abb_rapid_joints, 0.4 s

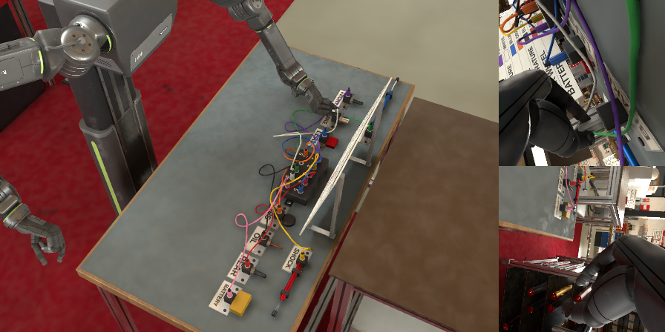R joints 50 121 -130 112 -106 -42 123, 155 -556 234, 44 -55 -71, 78 62 0, 12, tips 13 22 105, 13 57 105, 6 36 62, -8 34 56, -18 33 50. L joints 28 42 -83 43 -123 -44 116, 528 375 46, 89 30 -33, -32 95 -1, 1, tips 9 -30 104, 13 -49 106, 6 -38 53, -8 -36 47, -18 -35 43. Torso joints 875. Base. Camera 901 -896 1381, -31 55 -78, 89 46 -3
T_ROB_R: MoveAbsJ [50.1,121.1,-130.4,112.1,-106.5,-42.1,123.1], vmax, fine, tool0;
T_ROB_R: g_MoveTo 12.2;
T_ROB_R: Set_thumb [13.0,21.9,104.5];
T_ROB_R: Set_index [12.5,57.0,105.0];
T_ROB_R: Set_middle [5.5,36.4,62.4];
T_ROB_R: Set_ring [-8.3,34.2,55.8];
T_ROB_R: Set_little [-18.1,33.0,50.0];
T_ROB_L: MoveAbsJ [27.9,42.1,-82.9,43.4,-122.5,-44.2,116.5], vmax, fine, tool0;
T_ROB_L: g_MoveTo 1.2;
T_ROB_L: Set_thumb [8.8,-29.6,103.8];
T_ROB_L: Set_index [13.1,-48.6,106.2];
T_ROB_L: Set_middle [5.5,-38.2,53.3];
T_ROB_L: Set_ring [-8.2,-36.3,47.1];
T_ROB_L: Set_little [-18.4,-35.3,43.1];
Set_torso [875.1];
Set_base [0.0,0.0,0.0];

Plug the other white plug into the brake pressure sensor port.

T_ROB_R: MoveAbsJ [50.0,121.5,-130.0,112.7,-106.3,-41.7,122.7], vmax, fine, tool0;
T_ROB_R: g_MoveTo 12.5;
T_ROB_R: Set_index [12.7,56.9,105.0];
T_ROB_R: Set_middle [5.2,36.6,62.1];
T_ROB_R: Set_ring [-8.3,33.9,55.2];
T_ROB_R: Set_little [-17.9,33.0,49.8];
T_ROB_L: MoveAbsJ [28.1,40.5,-83.9,40.0,-123.2,-45.0,118.3], vmax, fine, tool0;
T_ROB_L: g_MoveTo 0.0;
T_ROB_L: Set_thumb [15.1,-48.7,96.0];
T_ROB_L: Set_index [17.9,-25.1,95.2];
T_ROB_L: Set_middle [5.5,-38.0,52.6];
T_ROB_L: Set_ring [-8.3,-36.5,46.7];
T_ROB_L: Set_little [-18.1,-35.4,43.2];
Set_base [0.1,0.0,0.0];
